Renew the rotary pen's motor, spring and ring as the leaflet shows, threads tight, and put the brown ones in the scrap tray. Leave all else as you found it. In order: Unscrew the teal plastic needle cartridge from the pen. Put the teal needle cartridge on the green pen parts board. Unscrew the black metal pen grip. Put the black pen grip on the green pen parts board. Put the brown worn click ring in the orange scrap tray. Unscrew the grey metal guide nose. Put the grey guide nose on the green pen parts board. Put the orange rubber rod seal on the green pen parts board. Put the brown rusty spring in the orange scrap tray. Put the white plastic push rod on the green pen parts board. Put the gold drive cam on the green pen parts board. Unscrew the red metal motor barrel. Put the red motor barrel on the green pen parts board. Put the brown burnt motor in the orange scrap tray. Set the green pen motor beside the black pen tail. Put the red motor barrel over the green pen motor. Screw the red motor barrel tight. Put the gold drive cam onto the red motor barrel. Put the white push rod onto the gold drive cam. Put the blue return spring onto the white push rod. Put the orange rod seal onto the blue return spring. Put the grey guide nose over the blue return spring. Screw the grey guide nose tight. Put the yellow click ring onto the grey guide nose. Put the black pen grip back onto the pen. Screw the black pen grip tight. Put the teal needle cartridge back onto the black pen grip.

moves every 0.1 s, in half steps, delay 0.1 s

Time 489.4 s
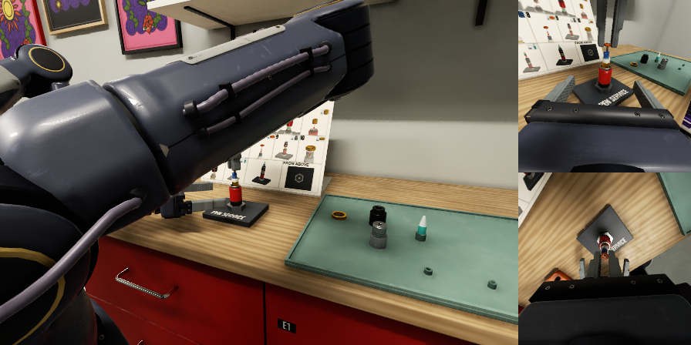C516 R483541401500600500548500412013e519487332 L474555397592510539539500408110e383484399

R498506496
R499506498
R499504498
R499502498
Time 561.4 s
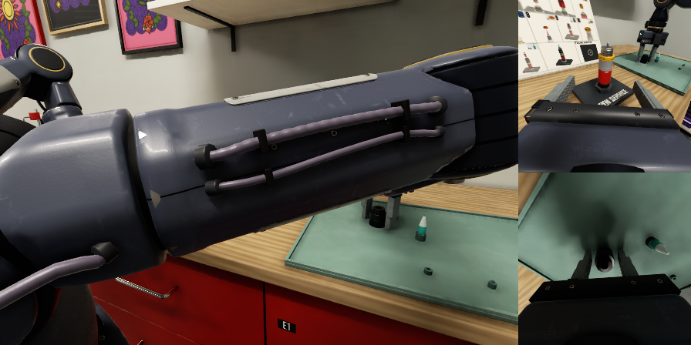C516 R562567380500600500548500412045e538503305 L474555397592510539539500408110e383484399

R497496497500500500460
R497496499500500500468
hold
hold
hold
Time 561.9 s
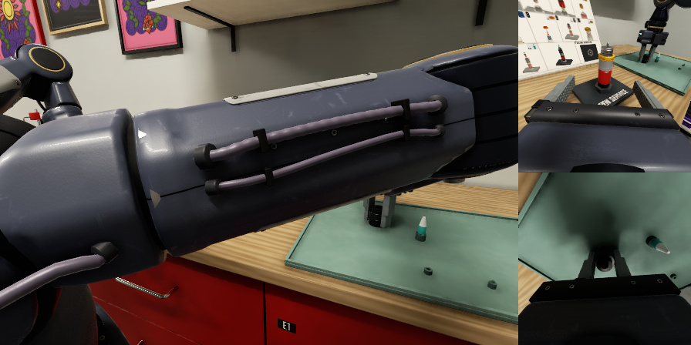C516 R561567380500600500548500412032e538503305 L474555397592510539539500408110e383484399

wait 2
R497486499
R496472502
R492456501
R486446502e494480502
R466438508
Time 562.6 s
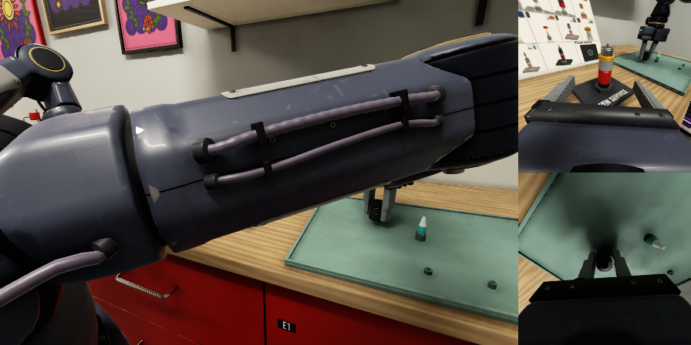C516 R561561380500600500548500412032e537499305 L474555397592510539539500408110e383484399

R445436514
R431440516
R426448516e490474508
R427458518
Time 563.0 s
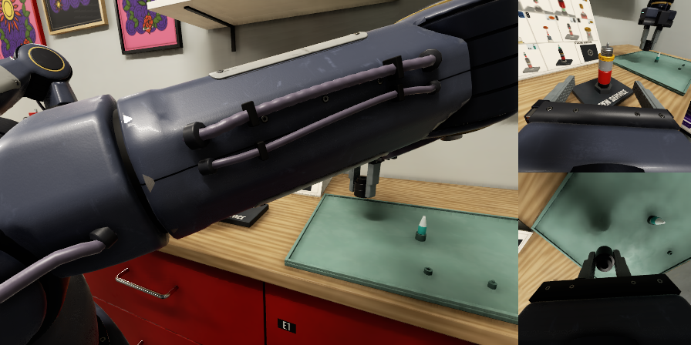C516 R549549383500600500548500412032e535492306 L474555397592510539539500408110e383484399

R422462522500500500500
R422468522
R418468522e486488523
R413472521
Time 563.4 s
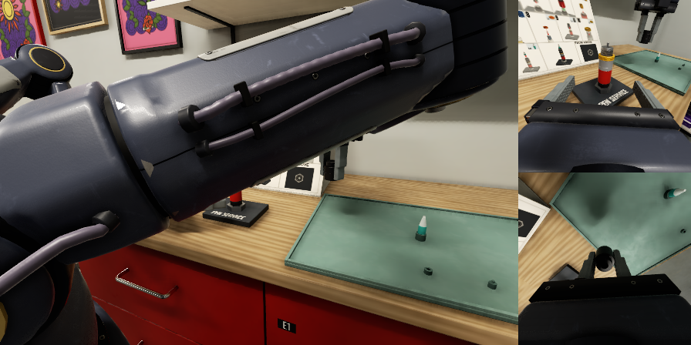C516 R533541388500600500548500412032e532488310 L474555397592510539539500408110e383484399

R415474520
R413476521
R415480520e478492535
R414484523
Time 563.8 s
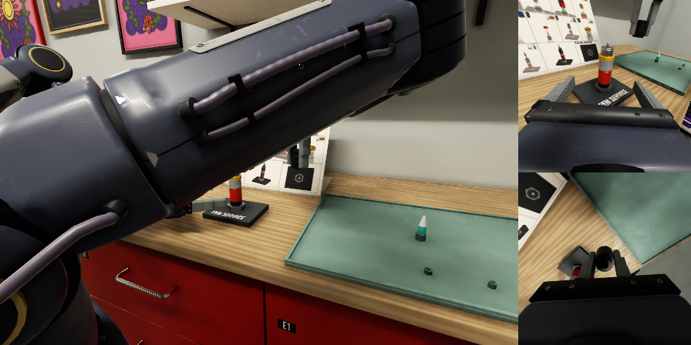C516 R515536393500600500548500412032e528485317 L474555397592510539539500408110e383484399

R411486526
R413488521e474498541
R416492516
R424496515
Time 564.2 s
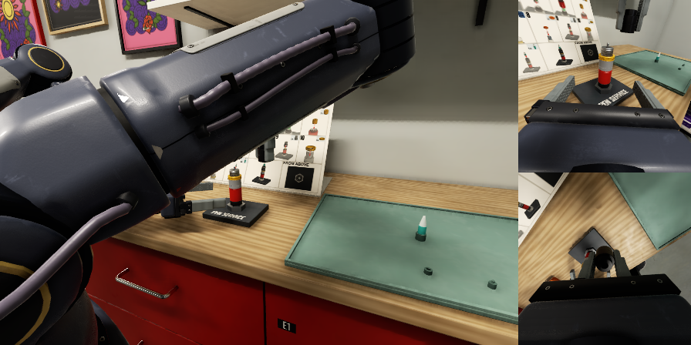C516 R497534398500600500548500412032e522483325 L474555397592510539539500408110e383484398

R435502515
R448510511
R464518507
R482522503e499518513
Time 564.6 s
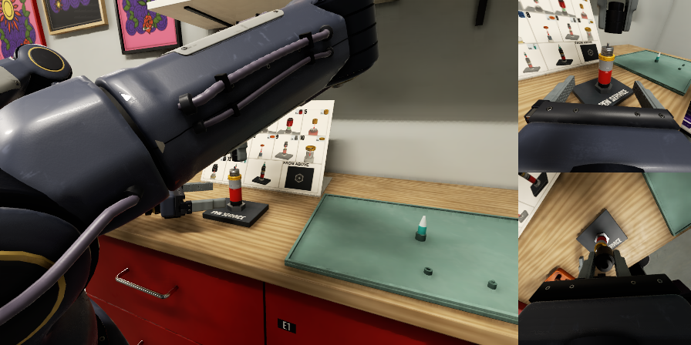C516 R484535401500600500548500412032e518483331 L474555398592510539539500408110e383484398

R494520500
R502512499
hold
R499498498
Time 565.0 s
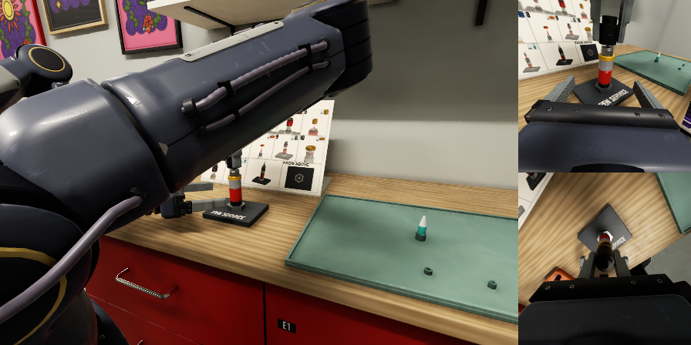C516 R483539401500600500548500412032e519486332 L474555397592510539539500408110e383484399

hold
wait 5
R498500496
R498502496
R499502498
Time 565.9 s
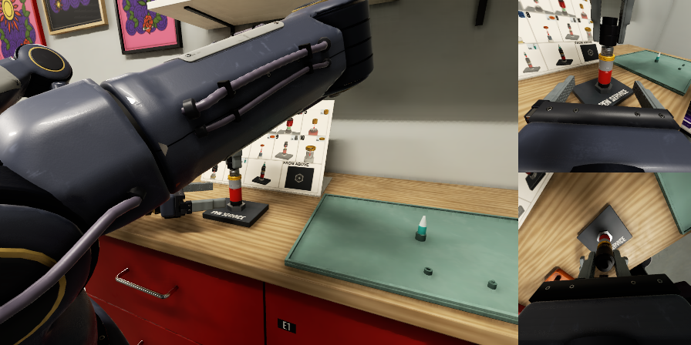C516 R483539401500600500548500412032e519486332 L474555397592510539539500408110e383484399

R497502499
R497502499
R499504498
R501504497
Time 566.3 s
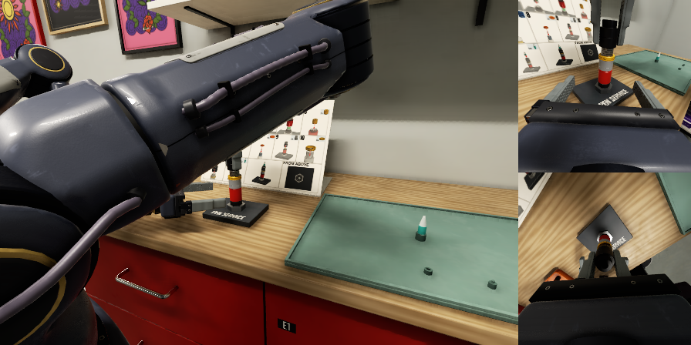C516 R483540401500600500548500412032e519486332 L474555397592510539539500408110e383484399

R499504498
hold
R499500498
hold
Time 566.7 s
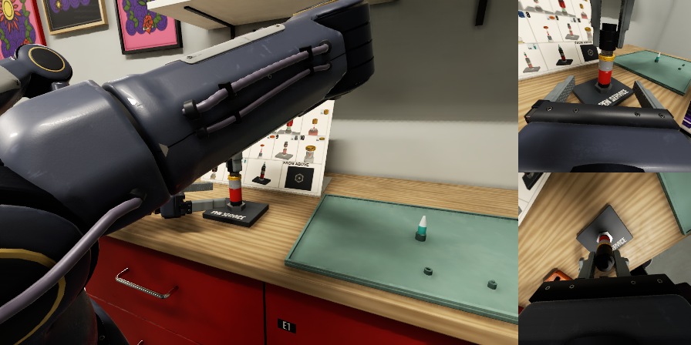C516 R483541401500600500548500412032e519486332 L474555397592510539539500408110e383484399

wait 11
R498500496
R498502496
R499504498
R499506498
R499506498
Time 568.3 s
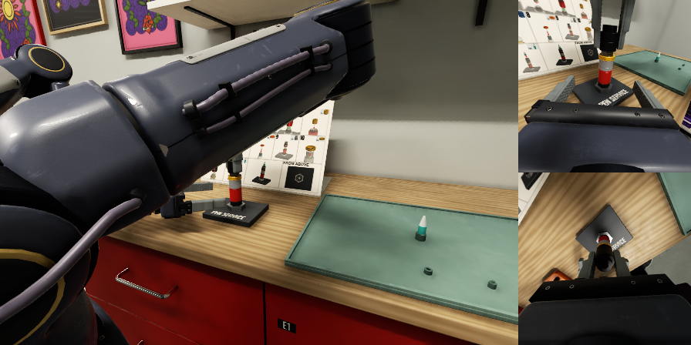C516 R483542401500600500548500412032e519487332 L474555397592510539539500408110e383484399

R499506498
R499504498
R499502498
hold
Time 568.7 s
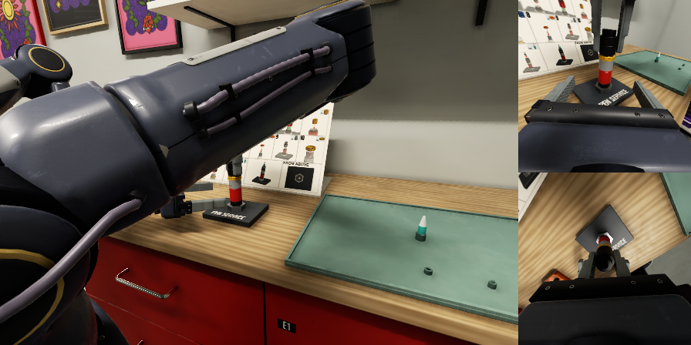C516 R483543401500600500548500412032e520487332 L474555397592510539539500408110e383484399

hold
R499502498500516500500
R499502498500532500500
R499502498500538500500e499502503
R499502498500542500500
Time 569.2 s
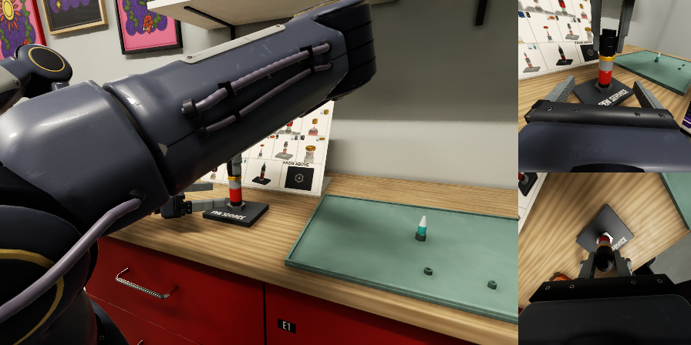C516 R483543401500600500535500406032e519487331 L474555397592510539539500408110e383484399

R499502498500558500500
R499502498499574498500
R499502498499582498500e494492502
R499502498500582500500
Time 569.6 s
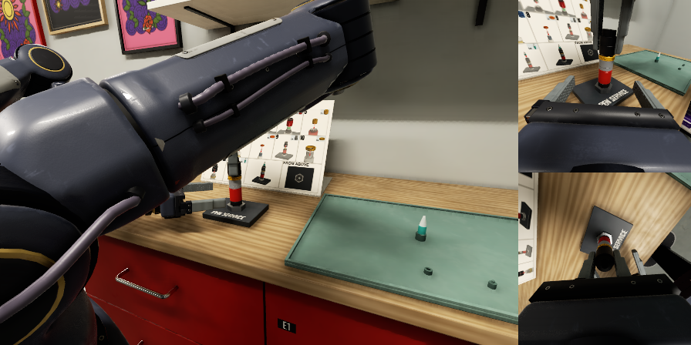C516 R483543401500600500491500400032e518484331 L474555397592510539539500408110e383484399

R499502498500582500500
R499502498500582500500e494490500
R501502497498582501500
R501502497498582501500
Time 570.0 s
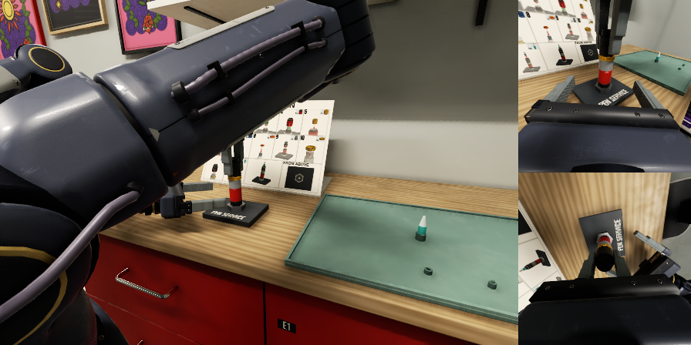C516 R483543401500600500436500423032e517481331 L474555397592510539539500408110e383484399

R498502496500582500500e494488500
R498502496499582498500
R500502496498580501500
R500502496498582501500e492490501
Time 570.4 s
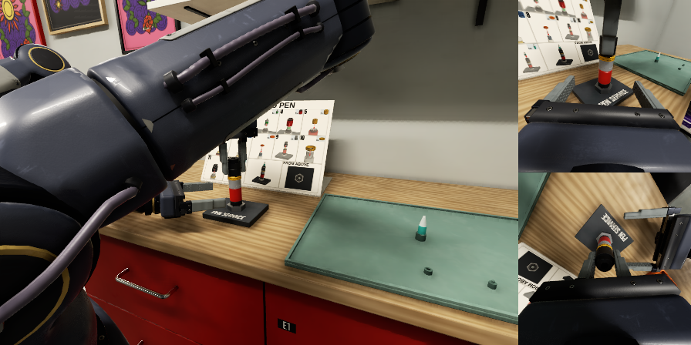C516 R483543402500600501404501473032e516477330 L474555397592510539539500408110e383484399

R498502496498582501500
R498502496498582501500
R498502496498582501500e492490501
R498502496498582501500
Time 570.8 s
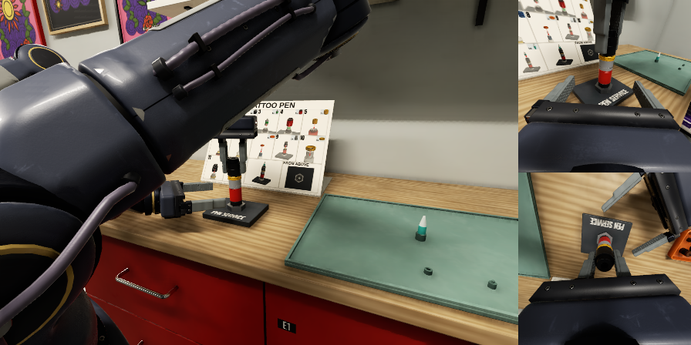C516 R483543402500600500405500532032e514474329 L474555397592510539539500408110e383484399

R498502496498580501500
R498502496500578500500
R498502496500564500500e494494500
R497502497498548501500
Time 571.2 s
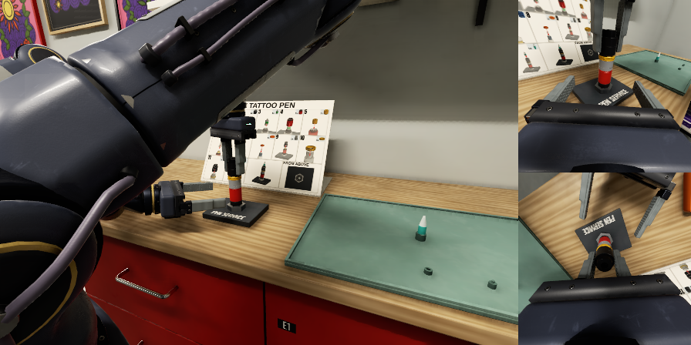C516 R484543401500600500438500578032e512471329 L474555397592509539539500408110e383484399

R497502497498528501500
hold
hold
R498502496500518500500
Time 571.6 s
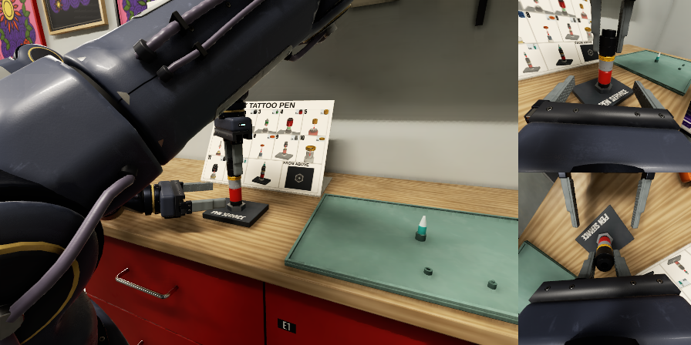C516 R484543401500600500452500588032e511471329 L474555397592510539539500408110e383484398

R497500497500542500500
R497502497500566500500e494492500
R497502497499584503500
R497502497499592503500
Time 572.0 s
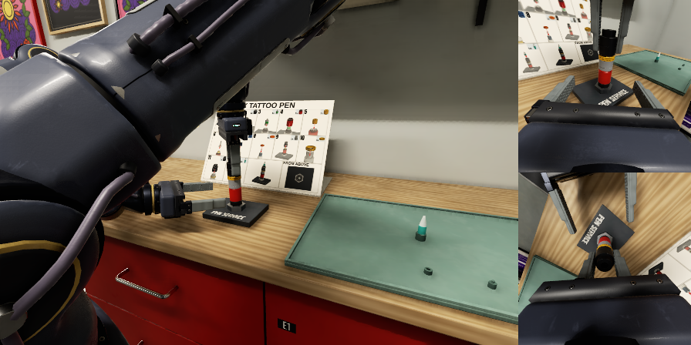C516 R483543401501600500486500599032e509468329 L474554397592510539539500408110e383484399

R497502497500594500500e486488502
R497502497500594500500
R499502498500592500500
R499502498500576500500
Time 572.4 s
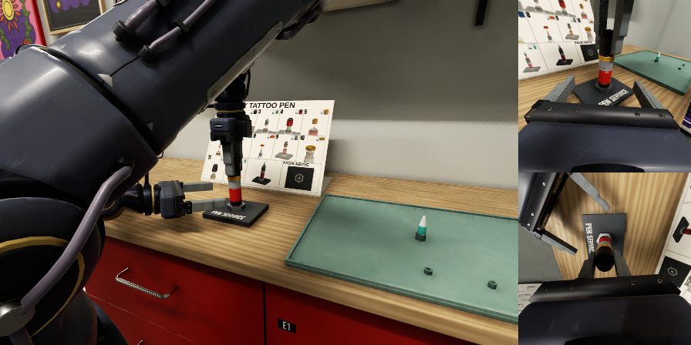C516 R483543401500600500553500585032e506464329 L474555397592510539539500408110e383484399

R498502496500554500500
R498502496500530500500
hold
hold
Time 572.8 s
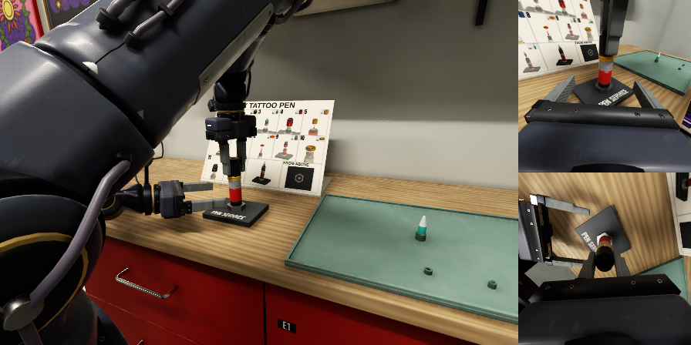C516 R483543401500600500578500563032e504463328 L474555397592510539539500408110e383484399

R499502498498500501514
R499502498498500501513
R497502499500498500500
Re506508504
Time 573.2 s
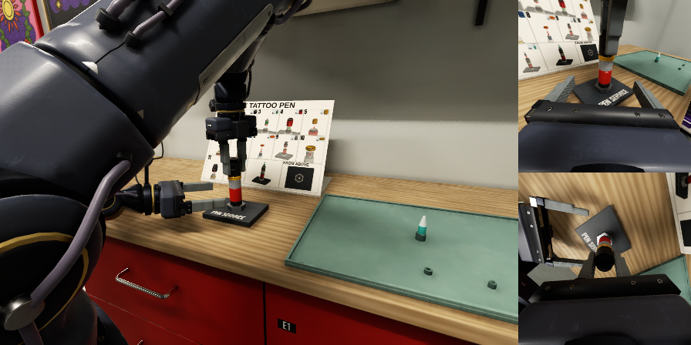C516 R483543401500600500578500562032e504463328 L474555397592510539539500408110e383484399

hold
hold
R499498498500498500500
R499496498500484500500
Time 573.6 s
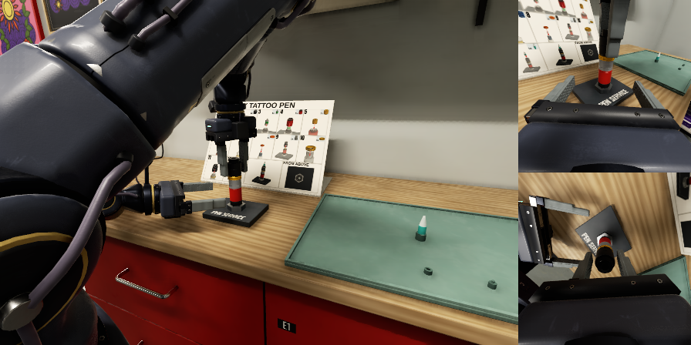C516 R483544401500600500578500563045e505464329 L474555397592510539539500408110e383484399

R499498498500470500500
R499498498500456500500
R499498498500446500500
R499498498500424500500e516518502
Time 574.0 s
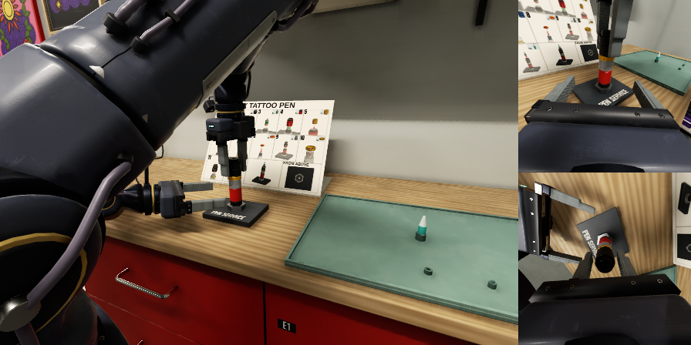C516 R483543401500600500559500580045e506465329 L474555397592510539539500408110e383484399

R499498498500404500500
R499500498500392500500
R499500498500390500500e519524503
R499500498500390500500
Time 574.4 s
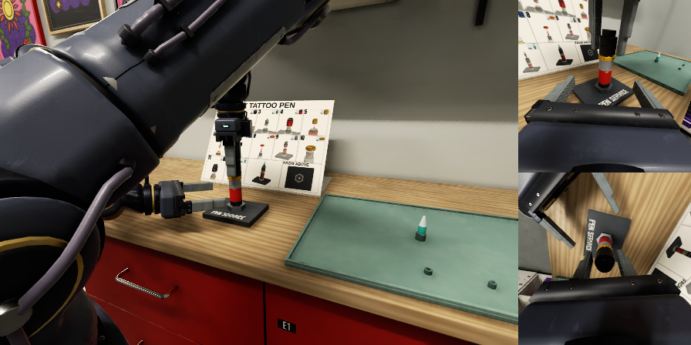C516 R483543401500600500493500600045e510469329 L474555397592510539539500408110e383484399

R499500498500394500500e517526504
R497498499500394500500
R499498498500390500500e515526505
R497498499500394500500
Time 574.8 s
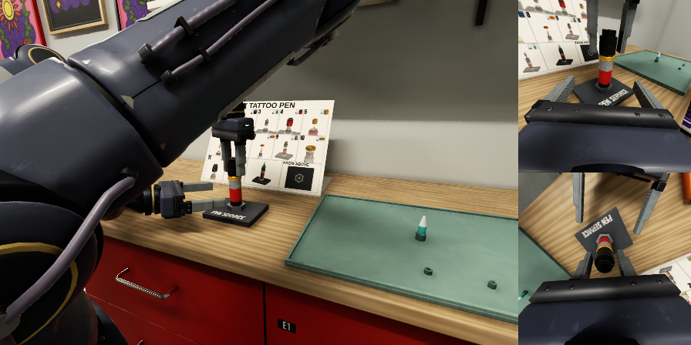C516 R483543401500600500424500565045e513474329 L474555397592510539539500408110e383484398

R499498498500392500500
R499498498500390500500e513524505
R498500496500392500500
R499500498500392500500e511526506
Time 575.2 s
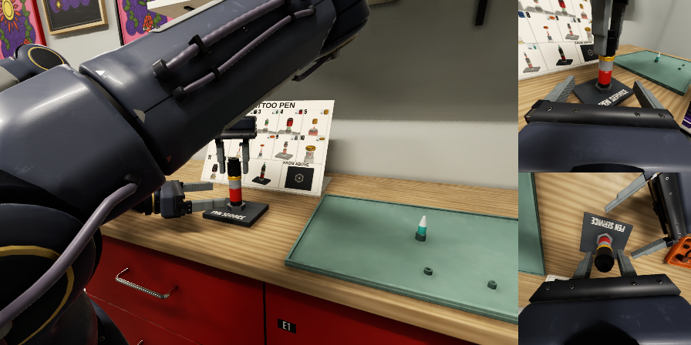C516 R483543401500600500401500490045e516478330 L474554397592510539539500408110e383484399

R497500499500392500500
R499498498500392500500e509524505
R499498498502390499500
R499498498502390499500e509522505
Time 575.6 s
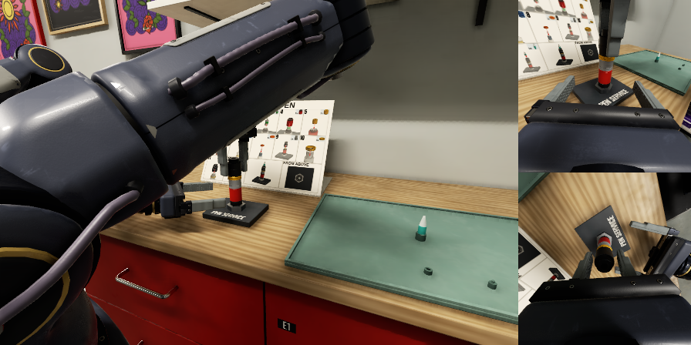C516 R483543401500600500438499421045e518483331 L474555398592510539539500408110e383484399

R497498499500392500500
R499500498500392500500e505522507
R499498498500394500500
R498498496500392500500e504520505
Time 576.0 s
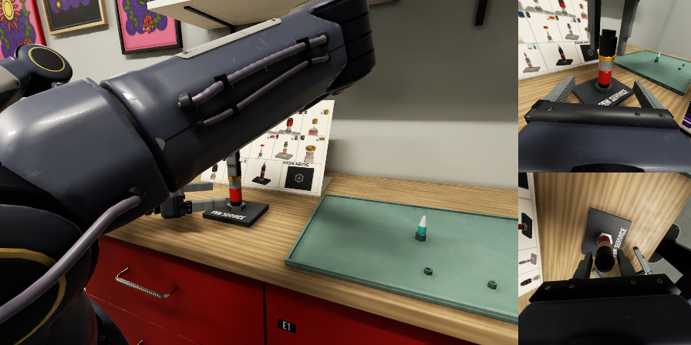C516 R483543401500600500514500401045e519487332 L474555398592510539539500408110e383484398

R497498497502392499500
R499500498502392499500e504520505
R500498500500392500500
R499500498500392500500e503520507
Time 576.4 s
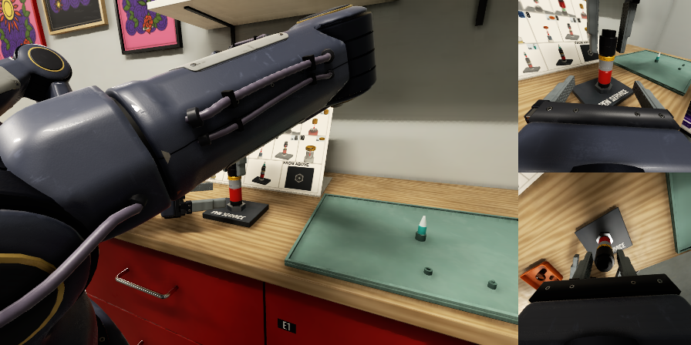C516 R483543401500600500581500441045e520490332 L474555397592510539539500408110e383484398

R499500498500394500500
R501500497500412500500
R499498498500436500500e502512504
R497498499502468499500
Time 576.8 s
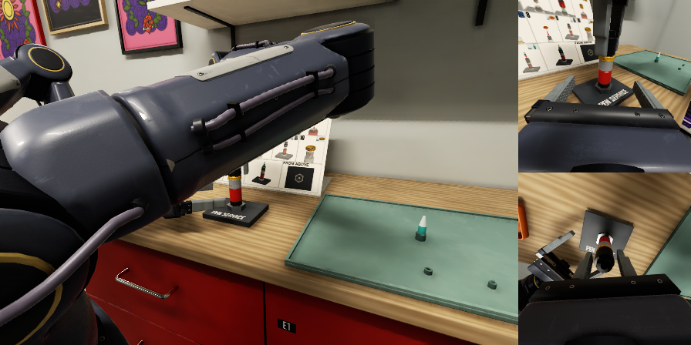C516 R483543401500600500600500506045e521493333 L474555397592510539539500408110e383484399

hold
R499498498
R499498498500500500460
R499498498500500500460
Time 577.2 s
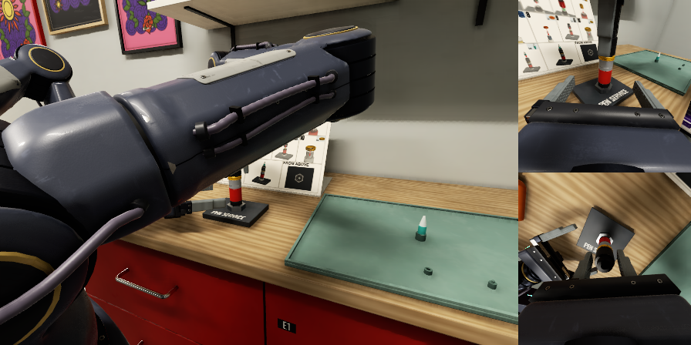C516 R483543401500600500599500516045e521493333 L474555397592510539539500408110e383484399

R499498498500500500460
R499498498500500500462
hold
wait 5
R497500499500516500500
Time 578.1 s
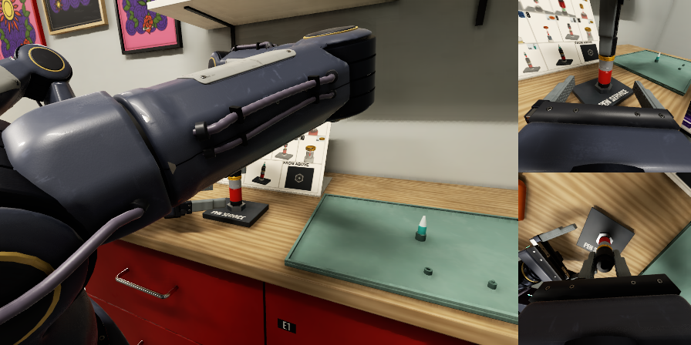C516 R483543401500600500599500516032e521493333 L474555397592510539539500408110e383484399

R497500499500532500500
R497500497500540500500
R499500498500546500500e498500501
R499500498500564500500
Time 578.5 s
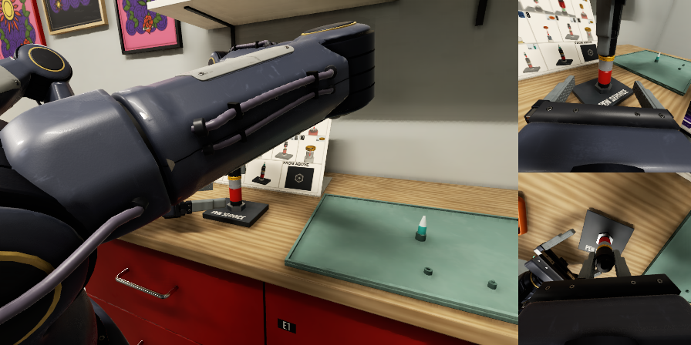C516 R483543401500600500600500493032e521492333 L474555397592510539539500408110e383484399

R499500498500580500500
R499500498500586500500e498492501
R499500498500590500500
R499500498500588500500
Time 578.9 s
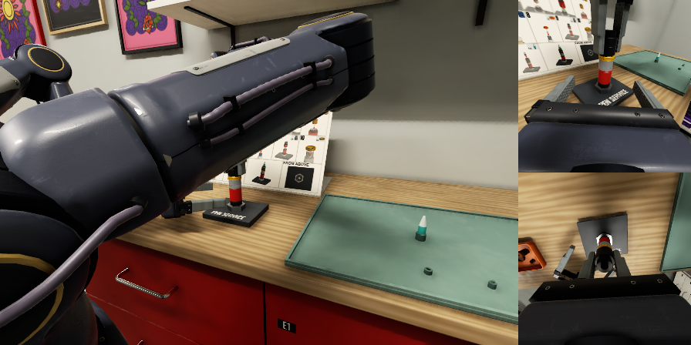C516 R483544401500600500579500439032e520489332 L474554397592510539539500408110e383484399

R499500498500588500500e496490500
R499500498500588500500
R499500498500590500500e496492500
R499500498500592500500
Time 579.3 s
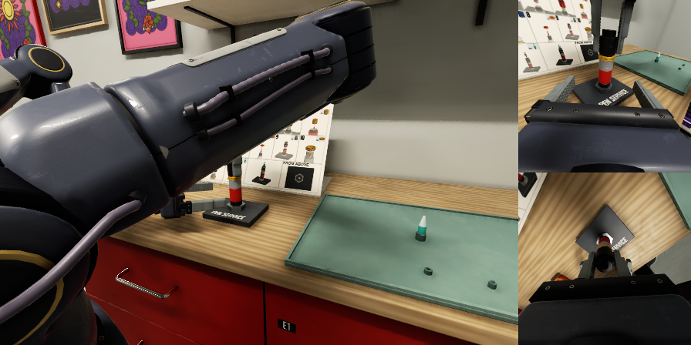C516 R483544401500600500525500403032e519486331 L474555398592510539539500408110e383484399

R499500498500590500500
R497500499500590500500e494488500
R497500499500588500500
R499500498500590500500
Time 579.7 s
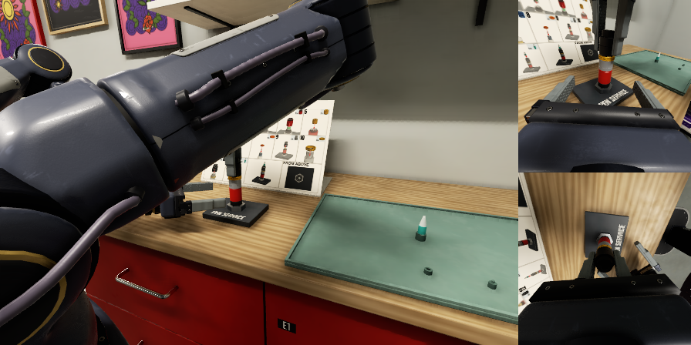C516 R483544401500600500460500408032e518483331 L474555397592510539539500408110e383484398

R498500496500588500500e496488500
R498500496500588500500
R499500498500588500500
R499500498498590501500e490490502
